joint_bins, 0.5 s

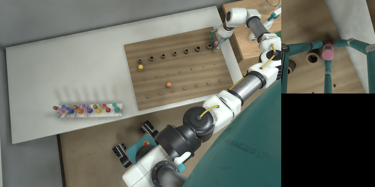R joints 72 95 -102 62 -73 64 -46, 301 -762 25, 0 0 -100, -99 -15 0, 29, tips 0 -20 200, 20 11 199, -18 10 200. Torso joints 385. Base. Camera 91 1 1212, 20 -16 -97, -62 -79 0

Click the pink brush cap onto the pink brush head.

128 128 128 128 128 128 128 7 128 130 127 124 126 128 130 127 127 128 128 128 128
